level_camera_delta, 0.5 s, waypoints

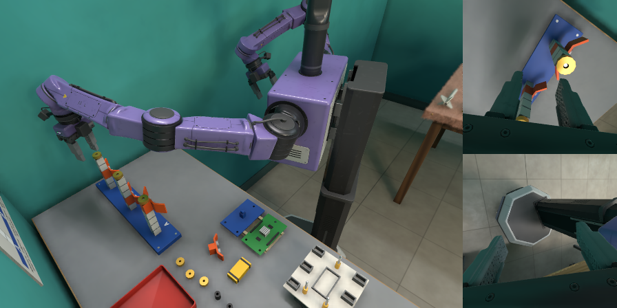R 131 566 1076, 44 87 -20, 71 -48 -52, 94. L -495 531 675, 0 100 0, 40 0 92, 46. Base. Camera 758, -4 64 77, 100 6 0

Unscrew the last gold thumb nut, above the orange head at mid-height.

R499500499500500500500 L500500496500499500500 B500500464
